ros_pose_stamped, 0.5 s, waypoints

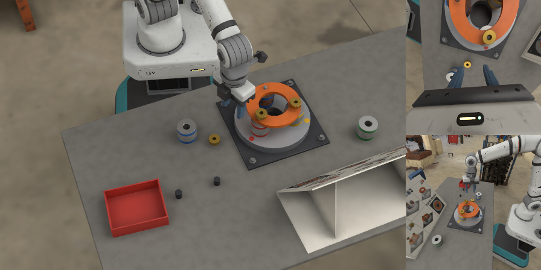R 524 193 147, 1 -1 -100, 79 62 0, 46. Camera 1563 77 1559, -56 2 -83, 7 100 -2
pose: {position: {x: 0.5235, y: 0.1931, z: 0.1473}, orientation: {x: 0.437, y: 0.899, z: -0.001, w: 0.005}}
gripper: {position: 0.0458}

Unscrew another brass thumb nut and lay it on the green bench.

pose: {position: {x: 0.5181, y: 0.2569, z: 0.1453}, orientation: {x: 0.829, y: 0.559, z: 0.000, w: 0.002}}
